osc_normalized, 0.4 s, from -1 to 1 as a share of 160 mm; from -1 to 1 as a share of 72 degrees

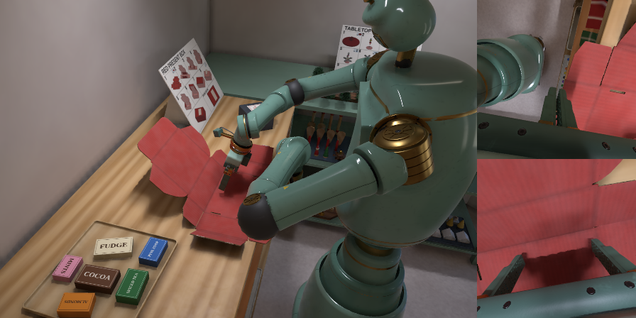R 502 -41 835, 28 -2 -96, 0 -100 2, 110. L 293 101 847, 0 7 -100, 100 -2 -1, 4. Base. Camera 255 945 1597, 17 -81 -56, -97 -25 5

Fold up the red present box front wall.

[-0.116, -0.008, -0.117, 0.001, 0.000, -0.008, -1.00, -0.098, -0.045, -0.449, -0.096, -0.215, 0.018, 0.87, 0.000, 0.000, 0.000]
